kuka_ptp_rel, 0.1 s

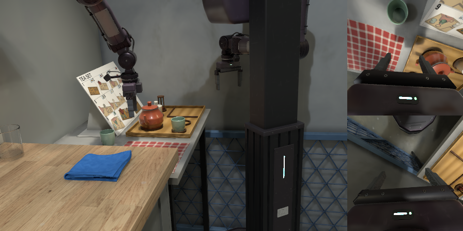R joints -4 1 -14 99 1 -95 14, 421 -137 132, 0 0 -100, 0 100 0, 110. L joints 53 84 -98 112 -48 -19 -2, 285 384 127, 0 0 -100, 92 -39 0, 78. Torso joints 930. Base. Camera -1028 701 515, 89 -33 -30, -37 -93 -7

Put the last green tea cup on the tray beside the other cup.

L: PTP_REL {A1 -0.82, A2 0.27, A3 0.09, A4 -3.89, A5 1.47, A6 2.78, A7 -0.14}
